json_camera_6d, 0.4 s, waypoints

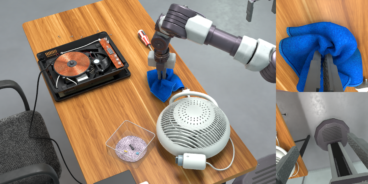R 476 -301 1770, 4 68 73, 92 -32 24, 104. L 103 -56 1981, 5 68 73, 98 12 -18, 8. Camera 2171, -4 -68 -73
{"right": {"position": [0.476, -0.301, 1.770], "rotation": [-0.394, -0.660, 0.639, 0.918, -0.315, 0.240], "gripper": 0.104}, "left": {"position": [0.103, -0.056, 1.981], "rotation": [0.209, -0.721, 0.660, 0.977, 0.123, -0.175], "gripper": 0.008}}

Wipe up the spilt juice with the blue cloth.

{"right": {"position": [0.476, -0.301, 1.769], "rotation": [-0.394, -0.661, 0.638, 0.918, -0.315, 0.241], "gripper": 0.104}, "left": {"position": [0.105, -0.026, 1.954], "rotation": [0.202, -0.723, 0.660, 0.979, 0.121, -0.166], "gripper": 0.004}}
